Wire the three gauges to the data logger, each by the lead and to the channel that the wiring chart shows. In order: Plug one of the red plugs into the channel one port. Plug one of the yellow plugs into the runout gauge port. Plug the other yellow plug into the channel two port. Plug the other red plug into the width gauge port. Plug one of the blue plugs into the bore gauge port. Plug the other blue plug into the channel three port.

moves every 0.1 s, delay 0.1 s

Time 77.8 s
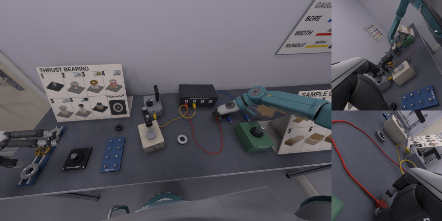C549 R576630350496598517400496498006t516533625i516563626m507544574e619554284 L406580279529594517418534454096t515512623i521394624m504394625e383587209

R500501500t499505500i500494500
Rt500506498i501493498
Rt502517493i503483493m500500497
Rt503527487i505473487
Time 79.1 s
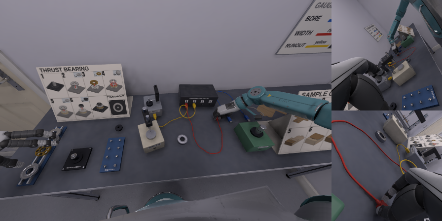C549 R576630350496598517400496498002t515535624i516560625m507544566e619554283 L406580279529594517418534454096t515512623i521394624m504394625e383587209

R498484498
R496481495
R493480491500500501500
R490480487
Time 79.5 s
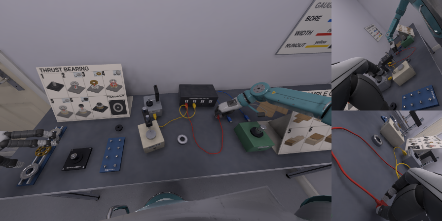C549 R575624349496598517400496498002t515535624i516560625m507544564e621551282 L406580279530594517418534454096t515512623i521394624m504394625e383587209

R488481483
R486483479500499500500
R483487475500498500500
R480490473500497500500
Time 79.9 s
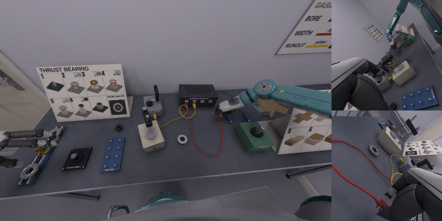C549 R570616342495598517400496498002t515535624i516560625m507544564e625548277 L406580279530594517418534454096t515512623i521394624m504394625e383587209

R478493470500497501500
R477495469499497501500
R477496468499496500500
R476497469500496500500
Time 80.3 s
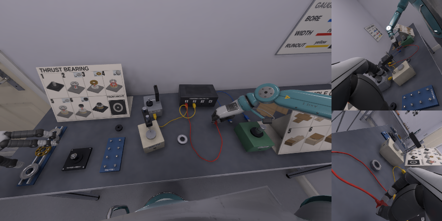C549 R560613328494598517400495493002t515535624i516560625m507544564e628545271 L406580279530594517418534454096t515512623i521394624m504394625e383587210

R475498470500497501500
R473499471500496501500
R472501473500495500500
R472503475499495500500
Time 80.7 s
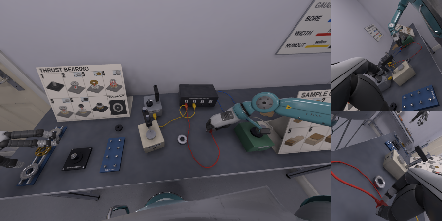C549 R551612317493598517401495489002t515535624i516560625m507544564e629545269 L406580279529594517418534454096t515512623i521394624m504394625e383587210

R471504476499496501500
R470504477500496501500
R470504476500495500500
R470504477500495500500e488507520
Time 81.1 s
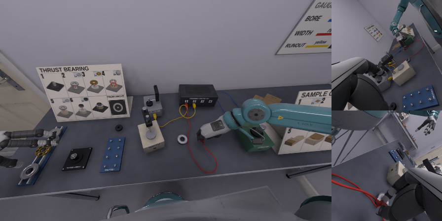C549 R537613306492598516402495481002t515535624i516560625m507544564e625549276 L406580279529594517418534454096t515512623i521394624m504394625e383587210

R470505478500495500500
R469506482500495500500
R468508485500495500500
R467509489500496500500
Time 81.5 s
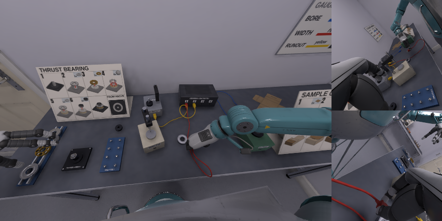C549 R526615298491598516403495475002t515535624i516560625m507544564e620552283 L406580279529594517418534454096t515512623i521394624m504394625e383587210

R467509491500496500500
R468509493500496500500
R469509494500496500500
R470508495500496501500e471512519
